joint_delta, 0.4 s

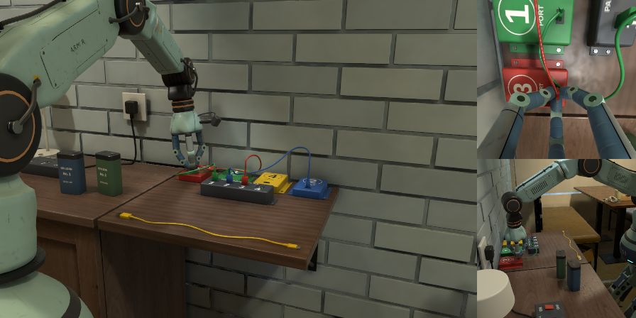R joints 0 50 60 -9 63 -140, 620 -36 845, -3 -15 -99, -82 57 -6, 2, tips 0 -9 146, 9 7 147, -6 3 146. Torso joints 229. Base. Camera -418 -411 1159, 94 22 -26, 23 -97 1

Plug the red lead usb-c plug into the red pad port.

R502495509500496499498t500506498i492494495m507496496
